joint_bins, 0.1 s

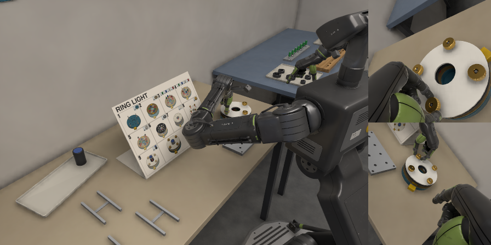R joints 89 85 -66 137 102 -68 10, 328 -231 1040, 0 2 -100, 71 71 1, 72, tips 15 -12 123, 15 105 124, 7 44 75, -10 40 67, -21 39 59. L joints 63 34 -62 104 60 -70 16, 501 54 903, 0 0 -100, -69 72 0, 9, tips 15 -30 124, 15 -65 125, 7 -44 72, -10 -41 64, -21 -40 57. Torso joints 384. Base. Camera -379 850 1614, 71 -44 -55, -54 -84 -2

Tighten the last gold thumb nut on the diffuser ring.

128 128 128 128 128 128 128 190 128 128 128 128 128 128 128 128 128 128 128 128 128 128 128 128 128 128 128 128 128 128 0 127 128 128 128 128 128 128 128 128 128 128 128 128 128 128 128 128 128 128
